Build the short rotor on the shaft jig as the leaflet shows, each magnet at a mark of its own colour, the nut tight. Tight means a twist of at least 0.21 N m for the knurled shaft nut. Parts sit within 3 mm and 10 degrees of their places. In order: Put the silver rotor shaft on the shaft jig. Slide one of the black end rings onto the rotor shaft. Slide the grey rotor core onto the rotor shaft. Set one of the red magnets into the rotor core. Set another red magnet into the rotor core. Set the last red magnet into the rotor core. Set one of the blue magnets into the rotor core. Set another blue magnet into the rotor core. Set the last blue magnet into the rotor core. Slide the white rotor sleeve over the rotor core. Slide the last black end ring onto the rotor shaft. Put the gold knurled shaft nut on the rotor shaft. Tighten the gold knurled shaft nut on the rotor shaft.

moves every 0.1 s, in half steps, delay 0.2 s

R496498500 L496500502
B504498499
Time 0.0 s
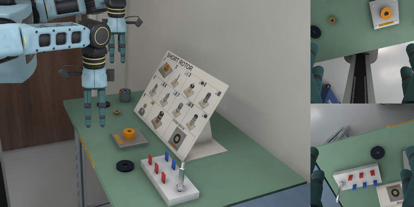C525 R465609466499600500484500599112t519434631i519566631m481566631r481434631e407550416 L471592547502600500517499401112t519566631i519434631m481434631r481566631e442559616

B513494495
B526489489
L508502497 B538484485
R510504499 B545481482
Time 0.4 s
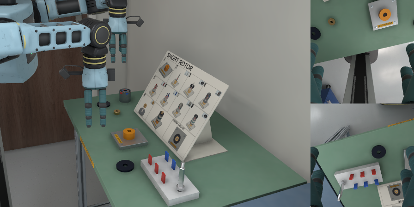C525 R468609463499600500486500599112t519434631i519566631m481566631r481434631e411551414 L475591545502600499515499401112t519566631i519434631m481434631r481566631e448559614

B548479481
B546480482
B540483485
B529487488
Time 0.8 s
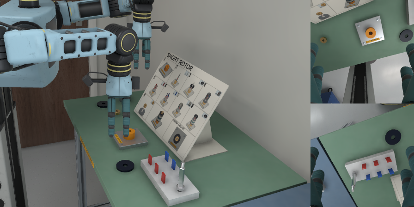C525 R487610452498600500491499600112t519434631i519566631m481566631r481434631e425551407 L499592533501600500510500401112t519566631i519434631m481434631r481566631e473559604

B516493493
hold
hold
hold
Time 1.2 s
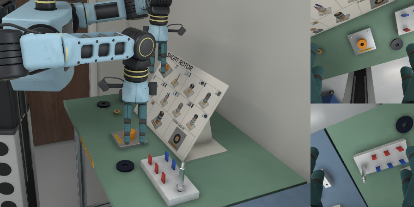C525 R493610448499600501494499600112t519434631i519566631m481566631r481434631e430550403 L507592528501600500508500400112t519566631i519434631m481434631r481566631e483559600

hold
hold
hold
hold
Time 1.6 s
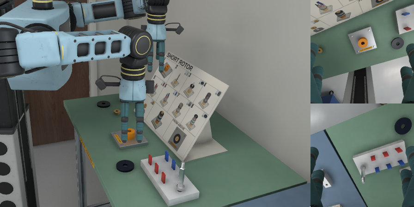C525 R492609448499600500493500600112t519434631i519566631m481566631r481434631e430551403 L506592528501600500508499400112t519566631i519434631m481434631r481566631e483559600

hold
hold
R498500500500496500500
R504502498502490500500
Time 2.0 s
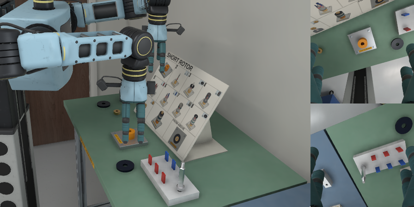C525 R492609448499600500493500600112t519434631i519566631m481566631r481434631e430550403 L506592529502600500508499400112t519566631i519434631m481434631r481566631e483559600

R509502493506478499500e501522494
R515504492510464497500e503536492
R519506490511448495500e503546490
R525512491513434492500e509552491
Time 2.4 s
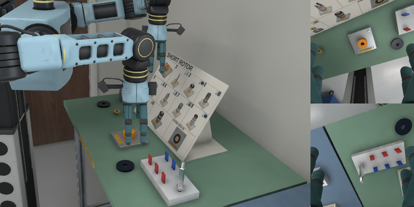C525 R494610447499600503482496598112t519434631i519566631m481566631r481434631e430553403 L506592528501600500508499400112t519566631i519434631m481434631r481566631e483559600

R532516496515420490500e517558492
R536520502515408488500e528560495
R541522509512396484500e540560499
R546522517510384483500e549560504 L498500502
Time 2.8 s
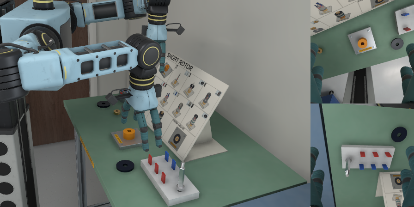C525 R499612446500599513441490580112t519434631i519566631m481566631r481434631e432562401 L506592528502600500508499400112t519566631i519434631m481434631r481566631e483559600

R551522524506376479500e560550511 Le498498498
R552518530502372480500e568538516 Le500498496
R554514532497370478500e573522519
R554506530491372479500e573508523
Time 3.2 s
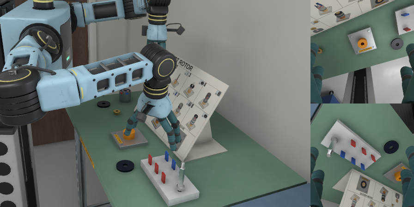C525 R508617450499598518402495520112t519434631i519566631m481566631r481434631e441572402 L506592528502600500508499400112t519566631i519434631m481434631r481566631e483559600

R551502526488378481500e572496526
R547496521484386484500e566486526
R542492515482398486500e555478526 Le500500498
R535486510483414490500e545476523
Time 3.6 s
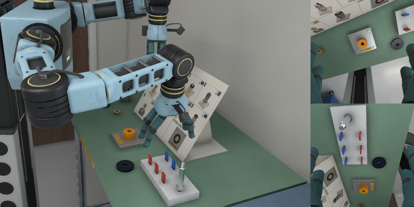C525 R517618454498599511415504448112t519434631i519566631m481566631r481434631e454572407 L506592528501600500508500400112t519566631i519434631m481434631r481566631e483559600

R529486505485430492500e535476520 Le502504496
R520488502487448495500e524478515
R512492501492468497500
hold
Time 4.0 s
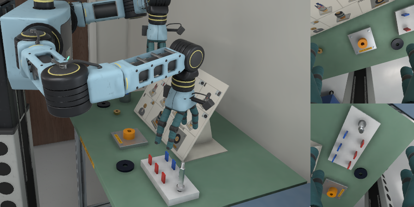C525 R523616455500600502447501415112t519434631i519566631m481566631r481434631e460568410 L506592528501600500508500400112t519566631i519434631m481434631r481566631e483559600

R500496502498496498500
hold
hold
hold
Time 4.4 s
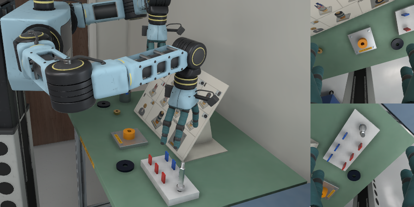C525 R524615455501600499453500412112t519434631i519566631m481566631r481434631e461567411 L506592528501600500508499400112t519566631i519434631m481434631r481566631e483559600

hold
R496498502
R494498503
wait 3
R498518502t500504500i500495500m500496500r500504500 L491512523t500495500i500505500m500505500r500495500e493492527
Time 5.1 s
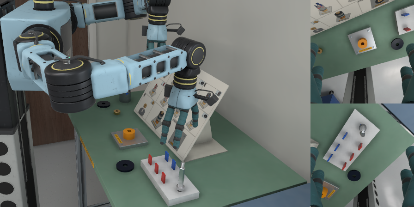C525 R524615455501600499453500412112t519434631i519566631m481566631r481434631e461567411 L506592528501600500508499400112t519566631i519434631m481434631r481566631e483559600

R498542502t500512500i500488500m500488500r500512500 L483526546t500488500i500512500m500512500r500488500e484480552
R500568502t500512500 L473546576t500488500i500512500m500512500r500488500e472488588
R498580504t500511500i500489500m500489500r500511500 L463560597t500489500i500511500m500511500r500489500e466508599
R498574502t500511500i500489500m500490500r500511500 L459570610t500489500i500511500m500511500r500489500e457528608
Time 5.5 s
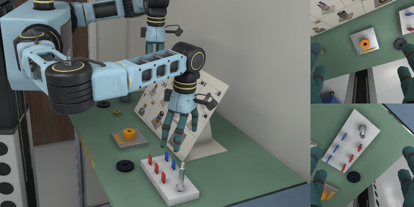C525 R524622455500600499453500412096t519444631i519557632m481557632r481443632e461568411 L504596534502600500508499400097t519556631i519443631m481443631r481557631e480557608

R496556502t500511500i500489500m500489500r500511500 L455574614t500489500i500511500m500511500r500489500
R496532500t500511500i500489500m500489500r500511500 L456572618t500489500i500511500m500511500r500489500
Rt500511500i500489500m500490500r500511500 L454572620t500498500i500503500m500503500r500497500
Rt500511500i500489500m500489500r500511500 L454572622t500489499i500517499m500517499r500483499
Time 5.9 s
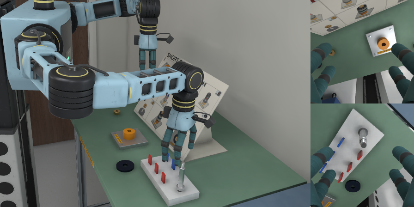C525 R524633455500600499453500412072t519457631i519545632m481545632r481455632e461571411 L497609553502600499508499400072t519543631i519455631m481455631r481545631e471563627

Rt500511500i500489500m500489500r500511500 L456574620t500498500i500502500m500502500r500498500
Rt500510500i500489500m500489500r500511500 L456574618t500488499i500517498m500517498r500483498
Rt500505500i500495500m500490500r500506500 L456572616t500502500i500497500m500497500r500503500
Rt500504499i500494499m500495499r500505499 L454572616t500503500
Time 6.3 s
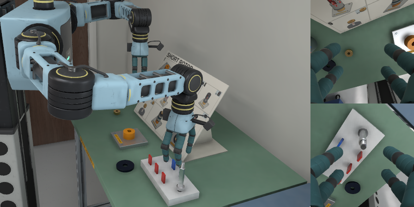C525 R524633455501600499453500412046t519470632i519533632m481533632r481467632e461571411 L490621574502600499508499400056t519536631i519464631m481464631r481536631e454570644

Rt500503499m500497499r500503499 L454570616
Rt500507499i500490498m500492498r500509498 L455572614
Rt500502500i500497500m500496500r500503500 L457572612
Rt500505499i500492498m500491498r500509498 L461572609
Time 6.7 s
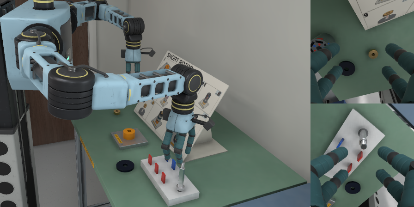C525 R524633455501600499453500412035t519475631i519526631m481527631r481473631e461571411 L482634594502600499508499400061t519539631i519462631m481462631r481538631e432572654

Rt500497501i500502501m500502501r500499501 L464568603
Rr500498501 L472558582
Rt500496501r500496501 L478544555
L487526530
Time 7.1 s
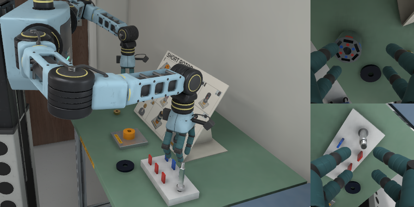C525 R524633455501600499453500412032t519476631i519524631m481524631r481476631e461571411 L476646612501600499508499400062t519539631i519461631m481461631r481539631e415571656

hold
hold
hold
hold
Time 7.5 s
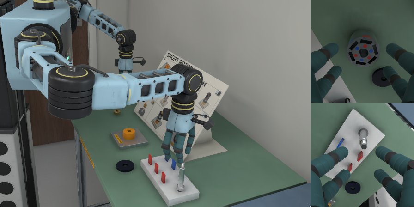C525 R524633455501600499453500412035t519474631i519525631m481526631r481474631e461571411 L475650616501600499508499400062t519539631i519461631m481461631r481539631e412571655

hold
R498500498 L498498498
hold
L498498498
R498498498
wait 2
R498516498500496500500t500503499i500496499m500496499r500503499
R496534498500492500500t500509498i500487497m500487497r500513497
R496554498t500503499i500495499m500495499r500504499
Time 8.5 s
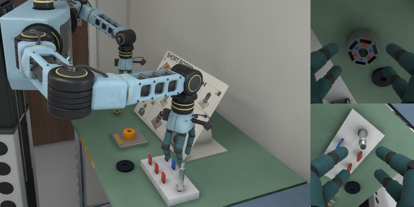C525 R524633455501600499453500412035t519474631i519525631m481526631r481474631e461571411 L475649616501600499508499400062t519539631i519461631m481461631r481539631e412571655

R498562498t500509498i500486496m500486496r500514497
R496558500t500498501i500504501m500504501r500497501
R496544500r500496502
R496524500
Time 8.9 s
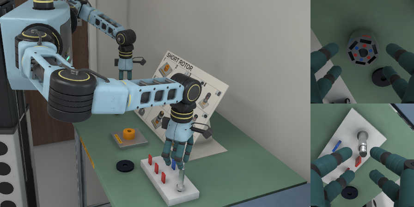C525 R524642454500600499456499410017t519482630i519515629m481515629r481484629e462574411 L475649616501600499508499400062t519539631i519461631m481461631r481539631e412571655

hold
hold
R498500500
hold
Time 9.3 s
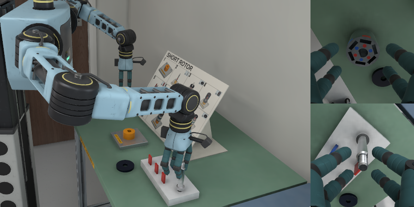C525 R523647455500600499456500410027t519478631i519521631m481522631r481478631e462575412 L475649616501600499508499400062t519539631i519461631m481461631r481539631e412571655

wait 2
R500498498t500505500i500496500m500496500r500506500
hold
Rt500505500
Rt500505500i500496501m500496501r500506500
Rt500505500i500496501m500496501r500506500
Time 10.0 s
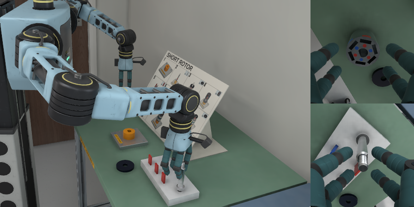C525 R524647454501600499456500410020t519482631i519519631m481519631r481483631e462575412 L475650616501600499508499400062t519539631i519461631m481461631r481539631e412571655

Rt500505500i500496500m500496500
Rt500505500i500495500m500494500r500506500
Rt500501500i500494500m500494500r500506500
Rt500499500i500499500m500495500r500506500
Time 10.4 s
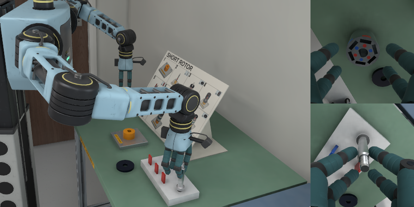C525 R524647454501600499456500410012t519487631i519515631m481515631r481488631e462575412 L475650616501600499508499400062t519539631i519461631m481461631r481539631e412571655

Rm500495500r500505500
Rm500494500
hold
Rt500505498i500491497m500494497r500507497
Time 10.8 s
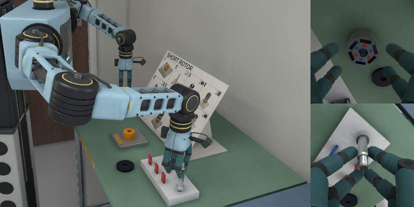C525 R524647454501600499456500410012t519486631i519514632m481509631r481494632e462575412 L475650616501600499508499400062t519539631i519461631m481461631r481539631e412571655

Rt500509496i500485494m500489493r500513493
Rt500512495i500481492m500485491r500517490
Ri500483492
hold
R498492500r500515492
R498482500
R498470500
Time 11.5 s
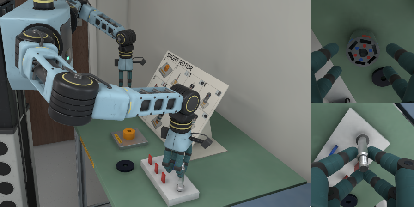C525 R524647454500600499456500410008t519488631i519512631m481507630r481496631e462575412 L475649616501600499508499400062t519539631i519461631m481461631r481539631e412571655

R498460498
R498456498
R498456498
R498468500
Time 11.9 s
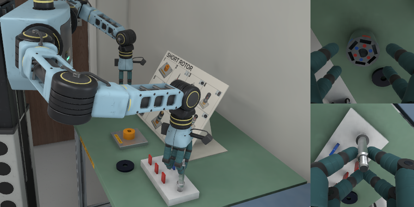C525 R524642454501600500456500410008t519488631i519512631m481507630r481496631e461573411 L475649616501600499508499400062t519539631i519461631m481461631r481539631e412571655

hold
hold
hold
R493476509500502500500
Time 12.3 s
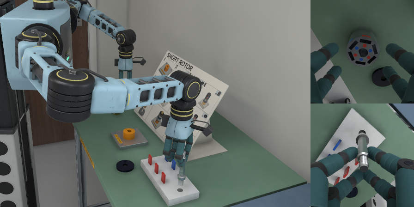C525 R523637454501600499456500410008t519488631i519512631m481507630r481496631e461573411 L475649616501600499508499400062t519539631i519461631m481461631r481539631e412571655

R485458524500506500500
R469454558500514500500
R451468593498522500500
R437482616498528500500
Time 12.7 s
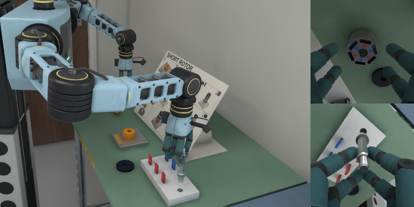C525 R522633457501600500454500411008t519488631i519512631m481507630r481496631e461572411 L475649616501600500508499400062t519539631i519461631m481461631r481539631e412571655

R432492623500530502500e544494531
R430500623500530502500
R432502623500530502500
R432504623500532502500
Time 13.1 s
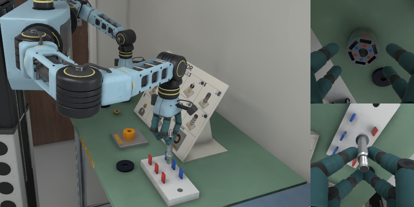C525 R512630476500600498440499420008t519488631i519512631m481507630r481496631e468571416 L475650616501600499508499400062t519539631i519461631m481461631r481539631e412571655

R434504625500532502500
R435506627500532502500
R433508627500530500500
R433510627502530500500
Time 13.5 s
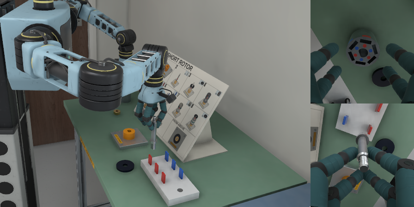C525 R501631498499600498426498433008t519488631i519512631m481507630r481496631e479572427 L475649616501600500508499400062t519539631i519461631m481461631r481539631e412571655

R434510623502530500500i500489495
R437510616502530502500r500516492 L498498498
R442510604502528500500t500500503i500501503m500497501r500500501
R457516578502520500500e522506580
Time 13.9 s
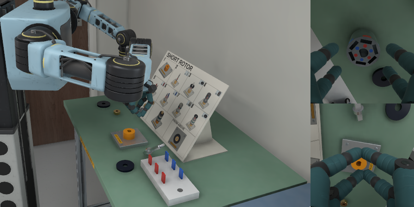C525 R490632519499600497415498447000t519493629i519505628m481507630r481496631e489574446 L475650616501600499508499400062t519539631i519461631m481461631r481539631e412571655

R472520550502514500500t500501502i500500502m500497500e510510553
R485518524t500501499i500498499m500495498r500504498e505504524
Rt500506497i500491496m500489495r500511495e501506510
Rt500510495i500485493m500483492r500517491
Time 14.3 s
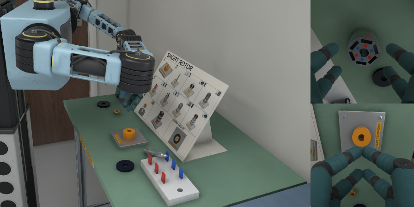C525 R483635533499600497409498458000t519493632i519507631m481507632r481494632e492576457 L475650616501600499508499400062t519539631i519461631m481461631r481539631e413571655

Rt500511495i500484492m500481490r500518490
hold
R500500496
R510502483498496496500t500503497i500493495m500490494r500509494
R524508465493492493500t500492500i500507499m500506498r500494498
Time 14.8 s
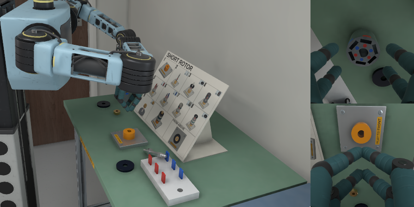C525 R483636533499600498409498458000t519494630i519505630m481506632r481495632e492576457 L475649616501600499508499400062t519539631i519461631m481461631r481539631e412571655

R539514443489488489500t500484501i500517501m500516500r500484500
R552520427484484488500t500484501i500517501m500517500r500483500
R561522418480482486500m500513501
R564524414478480485500t500496500i500506500
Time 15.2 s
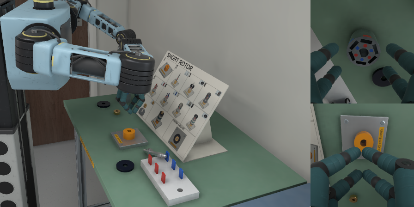C525 R488638527503600494411500454014t519484631i519514630m481513631r481487631e491575452 L475650616501600499508499400062t519539631i519461631m481461631r481539631e412571655

R564526412478480485500
R562530412478480485500r500499500
R559540418480482486500
R550552430482484488500
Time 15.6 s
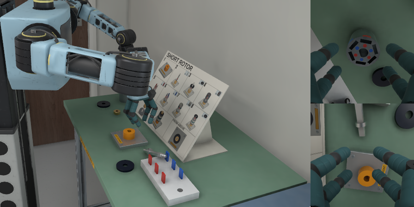C525 R499642512513598483417501443029t519477631i519523631m481522631r481477631e489574445 L475649616501600499508499400062t519539631i519461631m481461631r481539631e412571655

R533556454489490491500
R515550476493494495500
R503534492
hold
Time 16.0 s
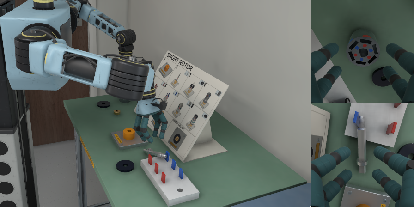C525 R508651501520595475422500437029t519477631i519523631m481523631r481477631e487576442 L475649616501600499508499400062t519539631i519461631m481461631r481539631e412571655

hold
hold
R501510494m500499500
R505520491502502502500t500504499i500494499m500493498r500506499
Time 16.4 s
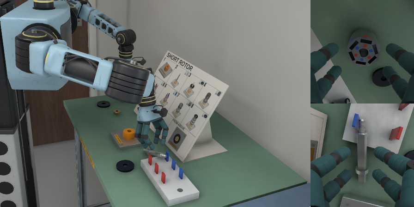C525 R508654501521594475423500436029t519477631i519523631m481523631r481477631e487577442 L475649616501600499508499400062t519539631i519461631m481461631r481539631e412571655

R505528489t500502500i500498500m500498500r500503500
R505530491502502502500t500505499i500492498m500492498r500508498
R503528494t500499500i500501500m500501500r500499500
R501524494502500500500t500500501i500501501m500502501r500499501
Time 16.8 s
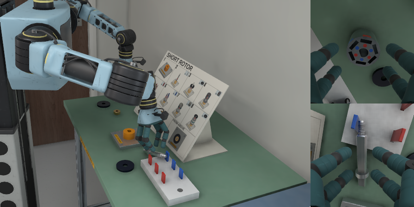C525 R509658500520595475422499437024t519479631i519520630m481519630r481480631e487579442 L475649616501600499508499400062t519539631i519461631m481461631r481539631e412571655

R500514496r500497501
hold
Rm500501500
Rt500506500i500496500m500495500r500505500
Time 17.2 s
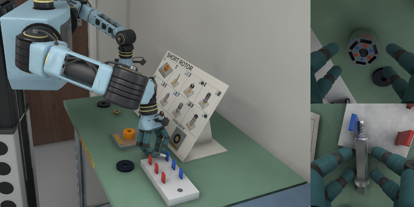C525 R509661499519595476422500437024t519480631i519520631m481520631r481480631e487580442 L475649616501600499508499400062t519539631i519461631m481461631r481539631e412571655

Rr500505500
Rt500506499i500495500m500495500
Rt500506499i500496500m500495500r500505500
Rt500506500i500496500m500495500r500505500
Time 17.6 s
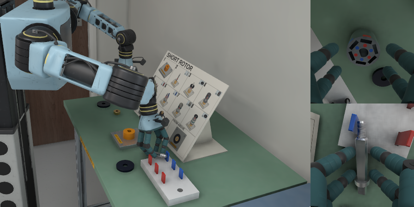C525 R509661499519595476422500437016t519485631i519517631m481516631r481484631e487580442 L475649616501600499508499400062t519539631i519461631m481461631r481539631e412571655

Rt500499500i500496500m500499500
Rt500504498i500493498m500492497r500506498
Rt500513494i500479491m500479490r500519491
Rt500522488i500469482m500468480r500531481
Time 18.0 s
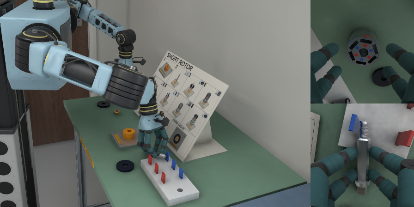C525 R509661499519595476422500437013t519487631i519516631m481515632r481486632e487580442 L475649616501600499508499400062t519539631i519461631m481461631r481539631e412571655

Rt500523487i500467479m500466478r500533478
Ri500467480r500532479
Rr500532480
Rt500516492i500474486m500473485r500525486
Rt500515493i500476488m500475487r500523488
R498496498
R498488496
R496476497
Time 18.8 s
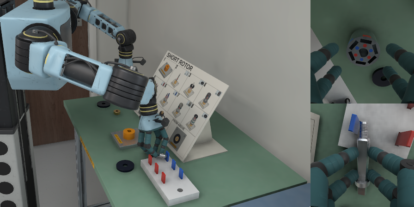C525 R509661499519595476422500437009t519489630i519514630m481513631r481487630e487580441 L475649616501600499508499400062t519539631i519461631m481461631r481539631e412571655

R494466497
R493454495e499472488
R493442491i500475487m500474486r500525487
R495438491t500518491i500472484m500471483r500528484
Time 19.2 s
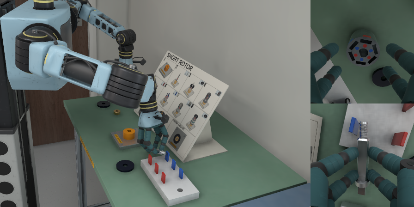C525 R509657499520595476422500437009t519489630i519514630m481513631r481487630e486578440 L475649616501600499508499400062t519539631i519461631m481461631r481539631e412571655

R493444493t500521489i500469481m500468480r500531481
R495460495t500522488i500467480m500466479r500532480
hold
hold
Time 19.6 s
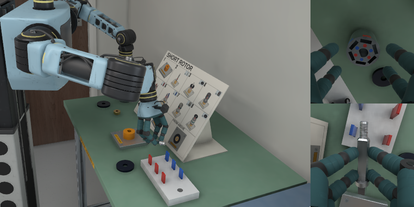C525 R508647497520595476422500437009t519489630i519514630m481513631r481488630e485573437 L475649616501600499508499400062t519539631i519461631m481461631r481539631e412571655

hold
hold
R495494507500488502500
R492492513502476504500
R487488522503460508500
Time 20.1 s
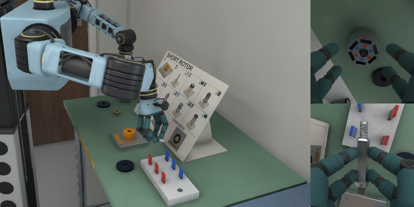C525 R508646497520595476422500437009t519489630i519514630m481513631r481488630e486572437 L475649616501600499508499400062t519539631i519461631m481461631r481539631e412571655

R485488526503450508500
R483486528503444508500
R483486530503442508500
R483486530505442507500
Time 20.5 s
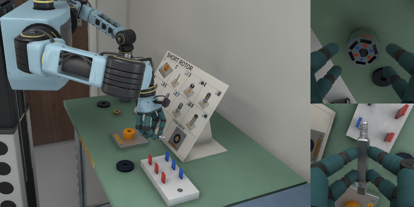C525 R506645502521596482440498420009t519489630i519514630m481513631r481488630e486571437 L475649616501600499508499400062t519539631i519461631m481461631r481539631e412571655

R483486530505440505500
R483486530504440503500e500488500
R483486530504440502500e500484502
R483488530506442499500
